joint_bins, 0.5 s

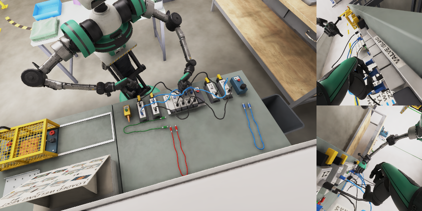R joints 4 87 -43 135 40 13 -67, 370 -127 181, 91 33 -26, -35 94 0, 12, tips 17 28 107, 17 66 108, 6 43 74, -10 40 66, -21 39 59. L joints 49 44 -74 70 -3 40 -27, 589 117 95, 88 -45 -14, 45 89 0, 0, tips 18 -36 106, 18 -59 107, 7 -43 70, -10 -40 62, -21 -40 56. Torso joints 334. Base. Camera 900 -344 992, -38 26 -89, 69 71 -9

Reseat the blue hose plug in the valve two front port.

128 128 128 128 127 128 129 30 128 128 128 128 128 128 128 128 128 128 128 128 128 128 128 129 127 128 126 128 128 129 0 129 123 126 130 133 126 128 128 125 128 127 126 128 128 126 128 128 128 128
